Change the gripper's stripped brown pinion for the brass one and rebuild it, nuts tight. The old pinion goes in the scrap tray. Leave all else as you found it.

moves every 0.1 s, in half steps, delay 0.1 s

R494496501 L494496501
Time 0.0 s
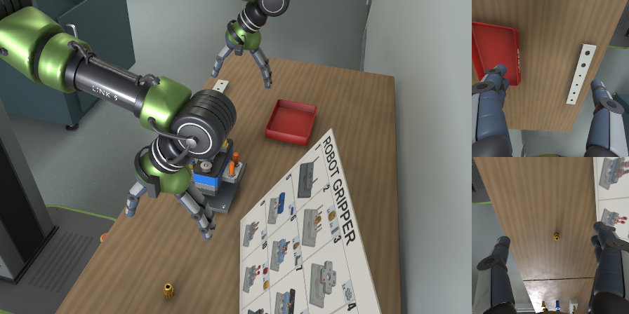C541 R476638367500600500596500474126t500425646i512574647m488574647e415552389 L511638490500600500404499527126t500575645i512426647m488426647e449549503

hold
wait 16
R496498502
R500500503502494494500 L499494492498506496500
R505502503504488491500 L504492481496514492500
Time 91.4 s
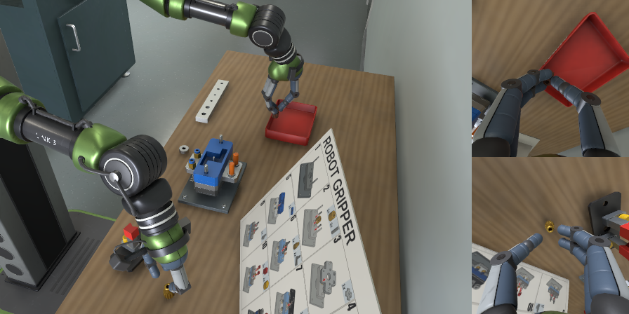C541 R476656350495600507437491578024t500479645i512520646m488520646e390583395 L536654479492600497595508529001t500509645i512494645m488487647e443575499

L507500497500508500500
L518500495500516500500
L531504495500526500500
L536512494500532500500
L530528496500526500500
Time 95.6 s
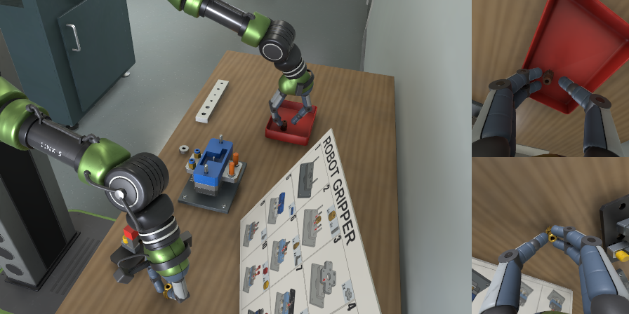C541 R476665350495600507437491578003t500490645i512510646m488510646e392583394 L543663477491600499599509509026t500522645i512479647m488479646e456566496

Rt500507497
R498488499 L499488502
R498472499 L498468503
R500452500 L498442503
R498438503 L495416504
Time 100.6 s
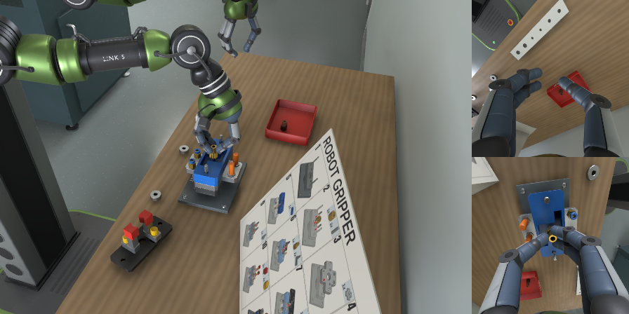C541 R495644423491600504406490531002t500490645i512509646m488510646e398581412 L509624503500600500588500548026t500522645i512479647m488479646e410586510

R498512499
R497512498
R497510498
R497510500
R497508500
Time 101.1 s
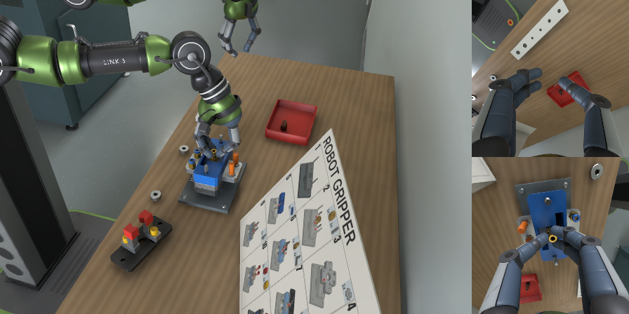C541 R495646423491600504406490531002t500490645i512509646m488510646e398581412 L509624503500600500588500548026t500522645i512479647m488479646e410586510

R497506500
hold
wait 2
R498500499t500505498i500496498m500495498
R498502499t500502499i500499499m500498499
Rt500499500i500501500m500501500
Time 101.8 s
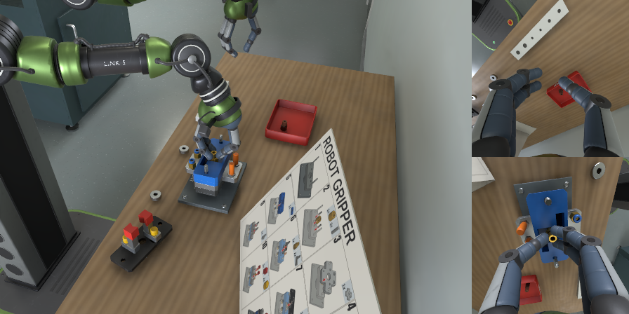C541 R495648423491600504406490531002t500490645i512509646m488510646e398581412 L509624503500600500588500548026t500522645i512479647m488479646e410586510

R497496500t500498500i500502500m500502500
R496482499t500497500i500503500m500504500
R496466499t500496500i500504500m500505500
R498454499t500495500i500506500m500506500
R496446495m500504500
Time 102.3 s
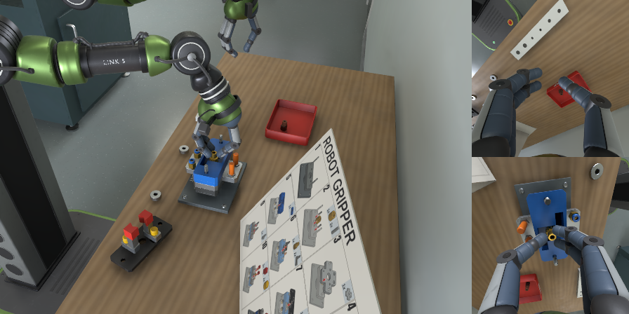C541 R495645423491600504406490531009t500487645i512512646m488513646e398581412 L509624503500600500588500548026t500522645i512479647m488479646e410586510

R482446477500504497500t500494500i500506500m500505500
R463450452500508497500
R443470425500512497500t500492500i500508500m500508500
R430488409498514499500t500496500i500504500m500504500
R421500400497516498500t500490500i500510500m500510500
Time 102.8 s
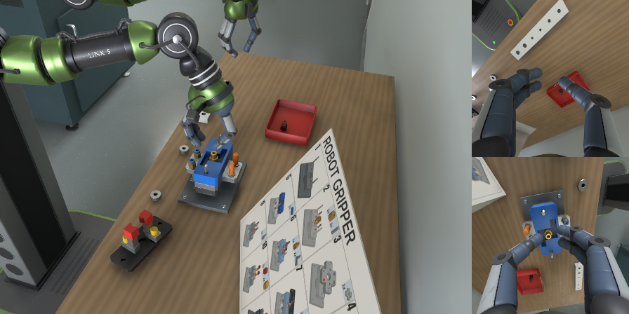C541 R490635416493600504407492535024t500479645i512520646m488520646e391584409 L509624503500600500588500548026t500522645i512479647m488479646e410586510

R419502399497516498500t500496500i500504500m500504500
R420504402497516498500t500489500i500511500m500511500
R422506403497516498500t500496500i500504500m500504500
R422506403495516497500t500489500i500511500m500511500
R423506404495514497500t500497500i500504500m500504500
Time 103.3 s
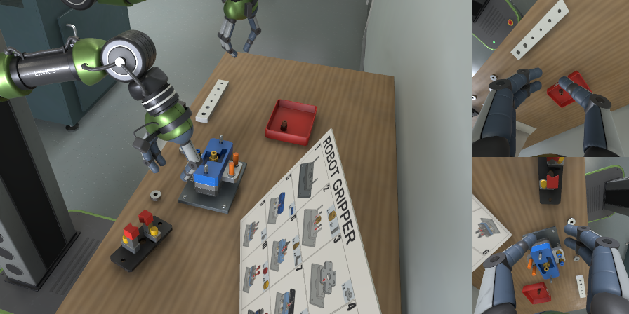C541 R472635394496600504412495547046t500468645i512531646m488531646e373587406 L509624503500600500588500548026t500522645i512479647m488479646e411586509

R433518418497512498500t500490500i500510500m500510500
R447530436498510499500
R469538461
R487536481
R496524495
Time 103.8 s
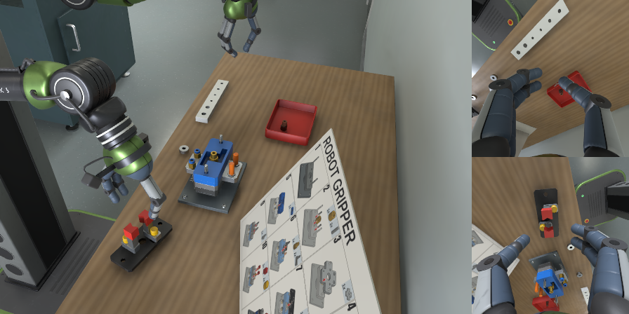C541 R459640377498600502416497554066t500458645i512541646m488541647e362587407 L509623503500600500588499548026t500522645i512479647m488479646e411586509

R498512499498500499500
hold
R497500500
hold
hold
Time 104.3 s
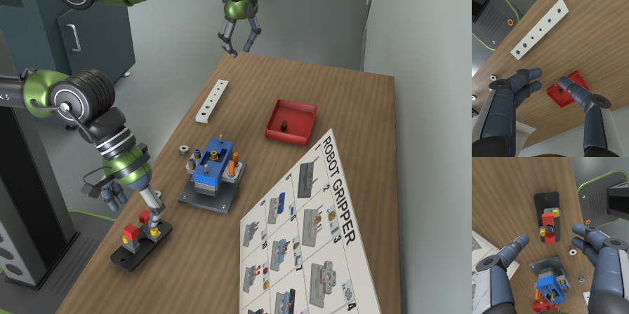C541 R459643376498600502416497555067t500457645i512541646m488542646e361587407 L509624503500600500588499548026t500522645i512479647m488479646e411586509

hold
R500520500
R500542500
R498564499
R498572499
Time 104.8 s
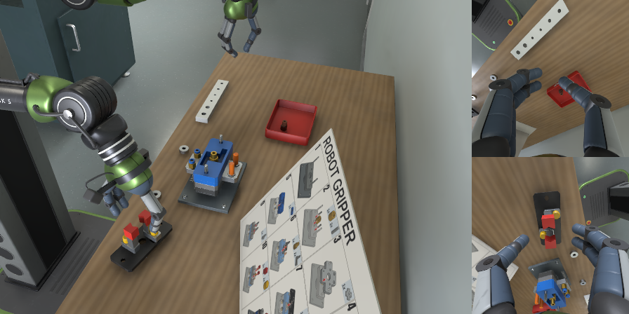C541 R459648376498600502416497555067t500457645i512541646m488542646e362587407 L509624503500600500588499548026t500522645i512479647m488479646e411586509

R500570500
R502562501t500501500i500499500m500499500
R502550501
R499542502
R497532500
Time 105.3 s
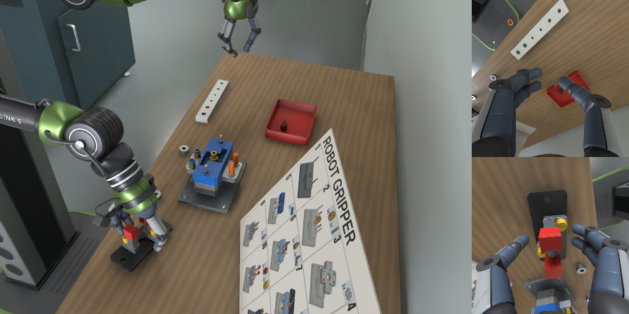C541 R460663376498600502416497555067t500458645i512541646m488541646e364587407 L509624503500600500588499548026t500522645i512479647m488479646e411586509

R497522500
R498514499
R500506500
hold
R499500502
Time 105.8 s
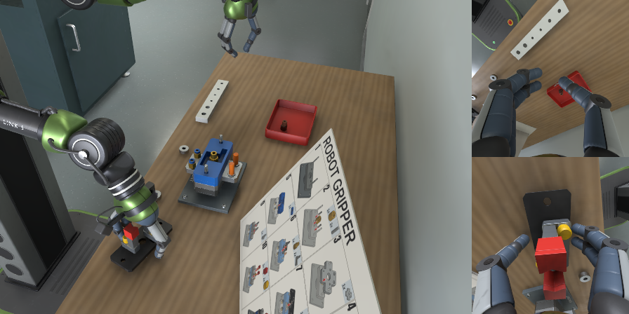C541 R459667376498600502416497555066t500458645i512541646m488541646e365587406 L509624503500600500588499548026t500522645i512479647m488479646e411586509

Rt500504500i500496500m500496500
Rt500507500i500494500m500494500
Rt500509500i500493500m500493500
Rt500503500i500497500m500497500
Rt500505500i500495500m500495500
Rt500509498i500493499m500493499
Rt500521494i500484497m500484497
Rt500532489i500476494m500476494
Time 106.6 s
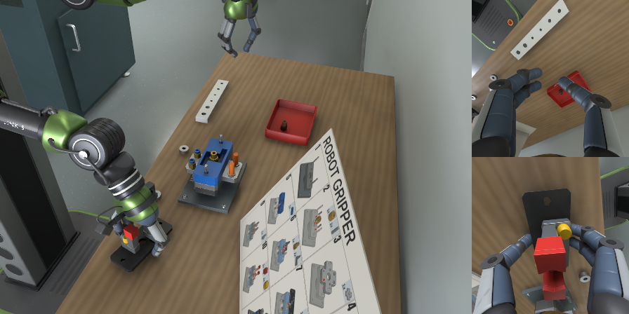C541 R459667376498600502416497555052t500466645i512535646m488535647e365587406 L509624503500600500588499548026t500522645i512479647m488479646e411586509

Rt500531489i500475493m500475493
Ri500474493m500474493
Rt500528491i500475494m500475494
Rt500527491m500476494
Ri500476494
Rt500526492m500477494
R498494499i500477495
R498478499
R498454499
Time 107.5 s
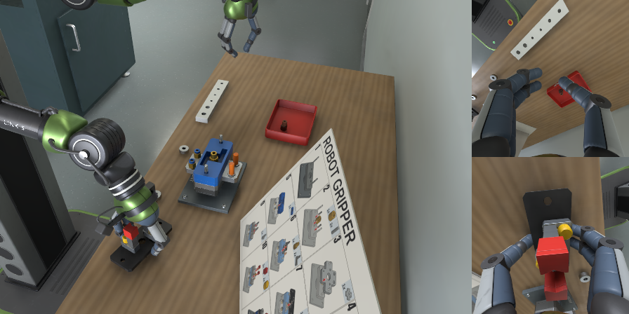C541 R459667376498600502416497555050t500468644i512535646m488534646e365587406 L509624503500600500588499548026t500522645i512479647m488479646e411586509

R500422500
R499394502t500525493m500478495
R501378506
R507378515500498500500i500478495
R526402540500494500500t500525493
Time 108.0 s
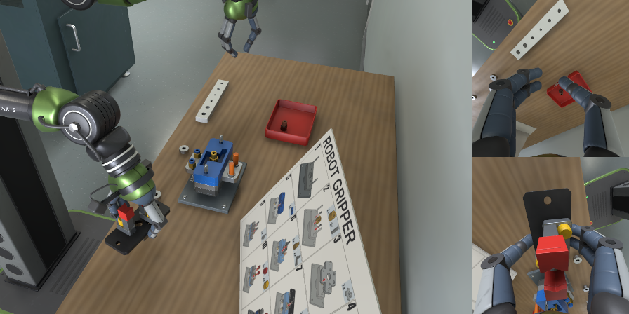C541 R460650376498600502416498555050t500468644i512534646m488534646e362587407 L509624503500600500588499548026t500522645i512479647m488479646e411586509

R544432566500488500500
R563464588500484500500
R571484597502482501500
R573494601502482501500
R572498600500482500500
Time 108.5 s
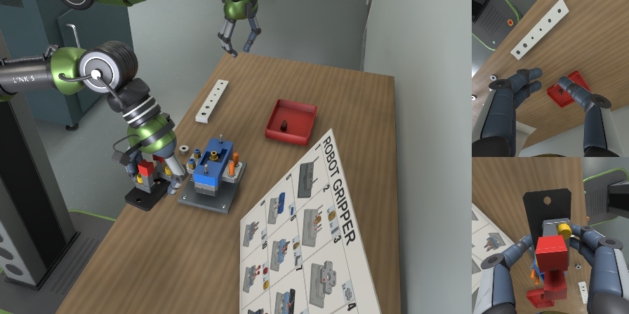C541 R470636390498600501412498547050t500467645i512534646m488534646e369587406 L509624503500600500588499548026t500522645i512479647m488479646e411586509

R571496601500482500500
R569494600501482498500
R567494599501484498500
R562498593501484498500
R550506575501488498500
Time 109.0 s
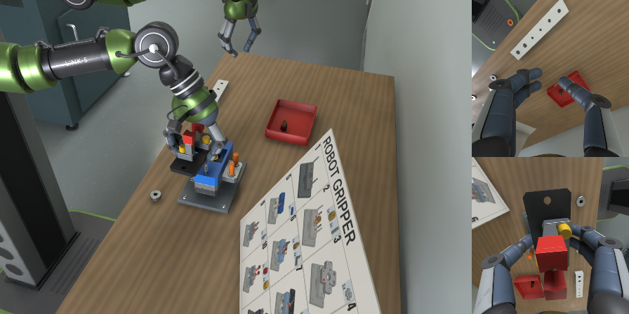C541 R487636413498600501406498534050t500467645i512534646m488534646e385585408 L509624503500600500588499548026t500522645i512479647m488479646e410586509

R535512554503492500500
R516518529
R506520512501498498500t500524493i500479495m500479495
R500516500
hold
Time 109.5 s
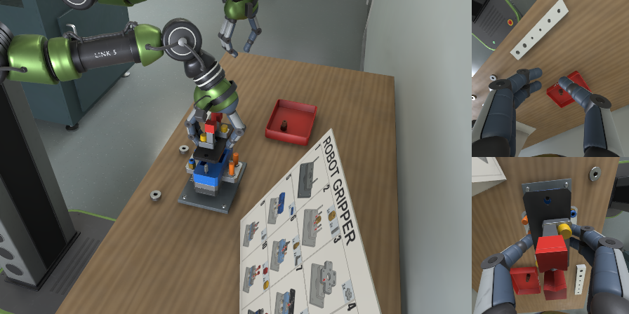C541 R495641424498600501404497529050t500467645i512534646m488534646e394583412 L509624503500600500588500548026t500522645i512479647m488479646e410586510

R497500498
hold
hold
R498496499
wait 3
R495500497504498498500
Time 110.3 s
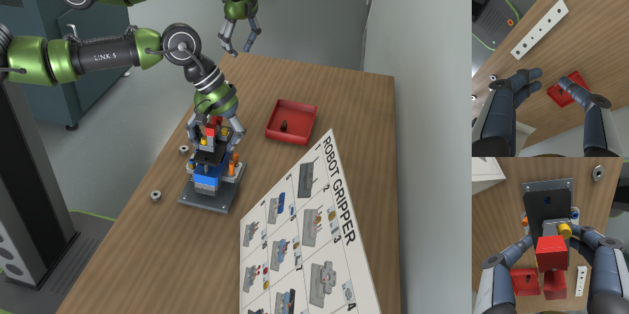C541 R495642424498600501404498528050t500467645i512534646m488534646e394583412 L509624503500600500588500548026t500522645i512479647m488479646e410586510

R493502495507498497500
R492506494510500497500
R495508497
R496510499
R497508500
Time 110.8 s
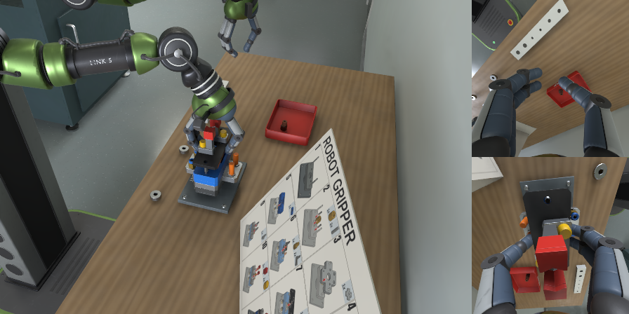C541 R494643423500600506404498528050t500467645i512534646m488534646e392583411 L509624503500600500588500548026t500522645i512479647m488479646e410586510

R499506502
R497506500
R497504498497498500500
R496502492494500501500
R497500493492500501500
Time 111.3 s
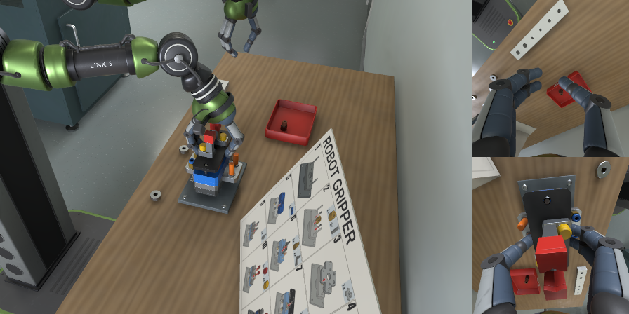C541 R494645423499600505404498528050t500467645i512534646m488534646e392583411 L509624503500600500588500548026t500522645i512479647m488479646e410586510

R497500493492500501500
R498502496
R497504498
R497502498499500502500
R497502498
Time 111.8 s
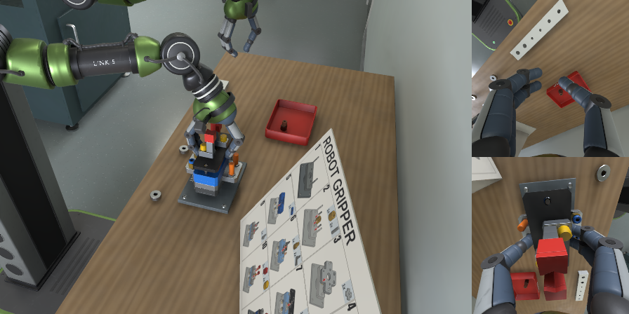C541 R494646423499600501404498528050t500467645i512534646m488534646e393583411 L509624503500600500588500548026t500522645i512479647m488479646e410586510

hold
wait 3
R497498498
hold
hold
R495500497496500499500
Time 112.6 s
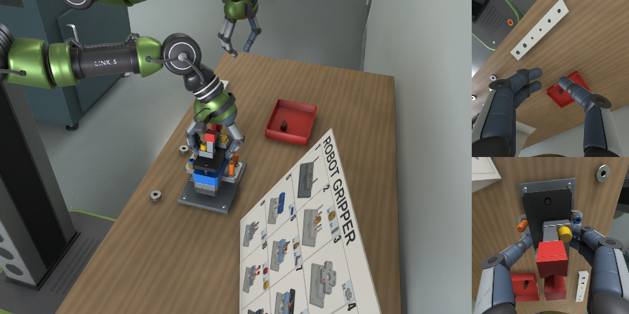C541 R494647424498600501404498528050t500467645i512534646m488534646e394583412 L509624503500600500588500548026t500522645i512479647m488479646e410586509

R493502495493500500500
R493502495490500500500
R495500497492500501500t500521494
R497496498t500520496i500482496m500482496
R497492500500500500500t500519496i500483496m500483496
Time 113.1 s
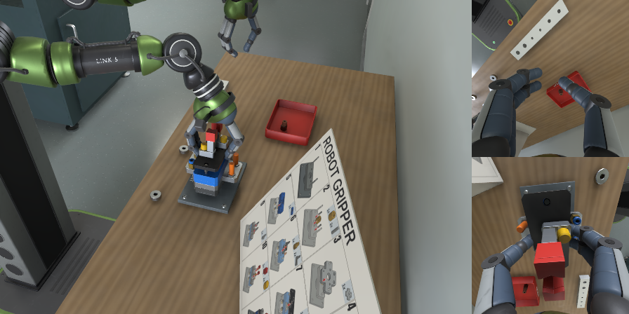C541 R494647424497600495404499528048t500467645i512533646m488533646e394583412 L509624503500600500588500548026t500522645i512479647m488479646e410586510

R499492502504500498500
R499492502507500497500i500484496m500484497
R499494502507500497500
R499496502507500497500t500522494i500483496m500484496
R498500499506500499500
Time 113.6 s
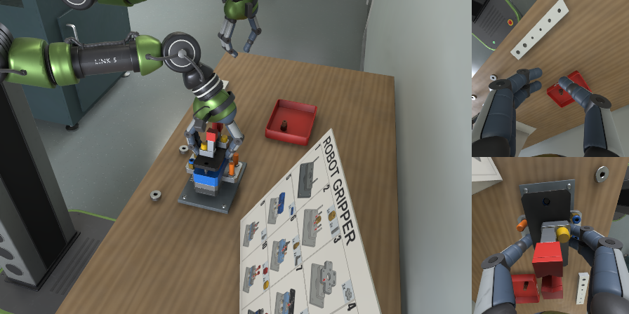C541 R494646424498600498404499528050t500466645i512533646m488533647e394583412 L509624503500600500588499548026t500522645i512479647m488479646e411586509

R497502498t500523494i500482496m500482496
R497502498
R497500498
hold
hold
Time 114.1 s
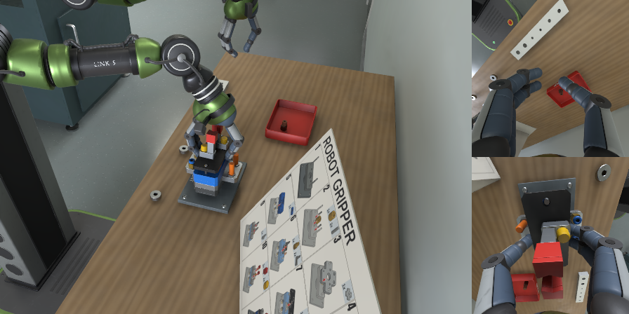C541 R494647424498600500404498528050t500466645i512533646m488533646e393583412 L509624503500600500588500548026t500522645i512479647m488479646e410586509

R498496499
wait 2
R497494498497500500500
R498494496493500500500
R498494496489500502500
R498494499489500502500
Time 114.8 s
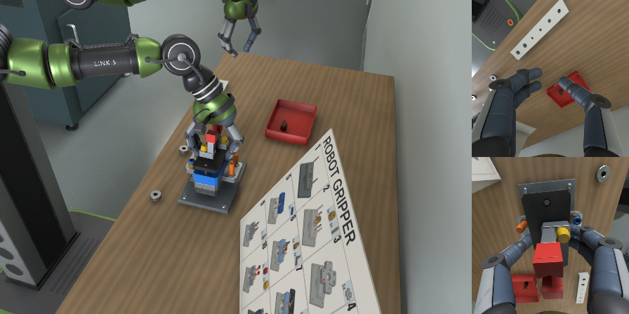C541 R494647423498600498404499528050t500466645i512534646m488533647e394583412 L509624503500600500588500548026t500522645i512479647m488479646e410586510

R500492500494500501500
R499488502500500500500
R500488503506500499500
R500490503507500497500
R499494502510500497500
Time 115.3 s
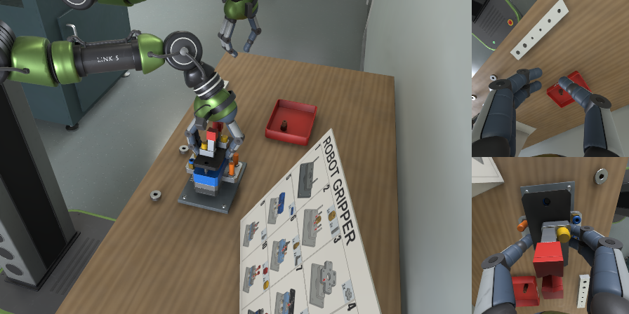C541 R494646424497600496404499528050t500466645i512534646m488534647e394583412 L509624503500600500588500548026t500522645i512479647m488479646e410586510

R499498502
R498500499507500497500
R498504499
hold
R498500499500500500500
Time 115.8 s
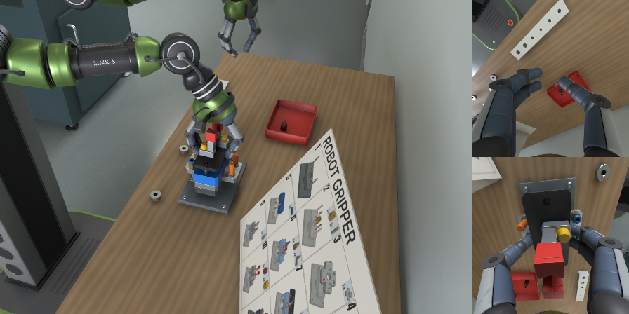C541 R494646424499600501404499528050t500467645i512534646m488534647e393583411 L509624503500600500588499548026t500522645i512479647m488479646e410586509

hold
hold
R497498500
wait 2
R497498498496500502500
R498498496492500504500
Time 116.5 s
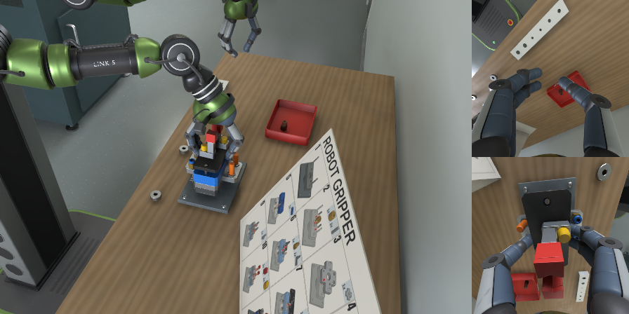C541 R494647424499600501404499528050t500467645i512534646m488534647e393583412 L509624503500600500588500548026t500522645i512479647m488479646e411586509

R497496498490500503500
R498494499490500503500
R498492499494500501500
R500490500500500500500
R502490501504500498500
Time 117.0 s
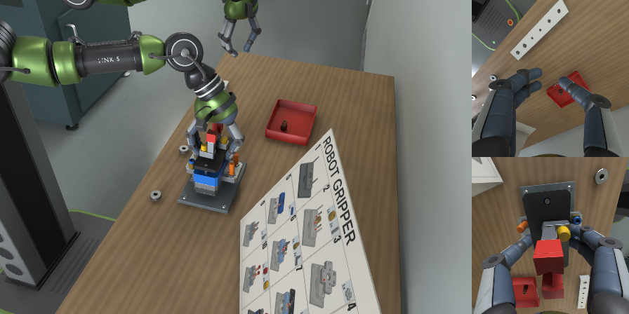C541 R494647424496600495404498528050t500467645i512534646m488534647e395582413 L509624503500600500588500548026t500522645i512479647m488479646e410586510

R502492504507500497500
R499494504507500497500
R497496505510500497500t500521495
R496498502
R497502500
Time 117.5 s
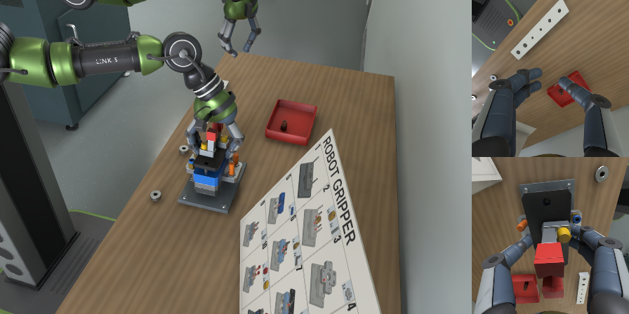C541 R494646424498600500404498528050t500467645i512534646m488534647e394583412 L509624503500600500588499548026t500522645i512479647m488479646e411586509

hold
hold
hold
hold
R500498500
hold
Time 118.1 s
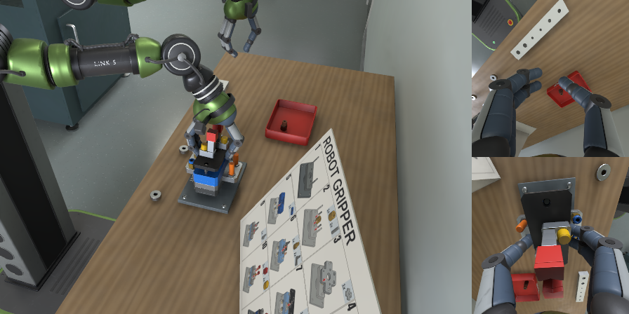C541 R494647424498600501404498528050t500467645i512534646m488534647e393583412 L509624503500600500588499548026t500522645i512479647m488479646e410586509

hold
hold
R500496503504500498500
R501496506507500497500
R501496506510500497500
R499494504511500495500
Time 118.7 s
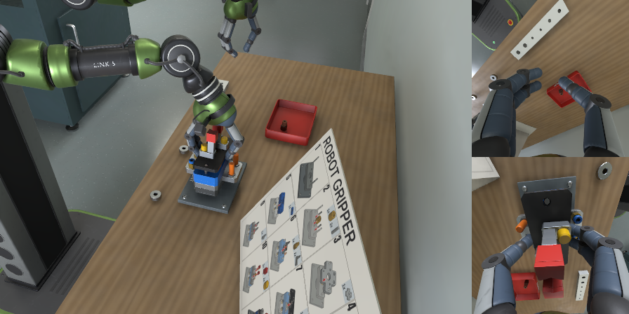C541 R494647424499600503404498528050t500467645i512534646m488534647e393583411 L509624503500600500588499548026t500522645i512479647m488479646e411586509

R498492503507500497500
R494490501501500498500
R496490499496500502500
R495492497493500503500
R501494496492500501500
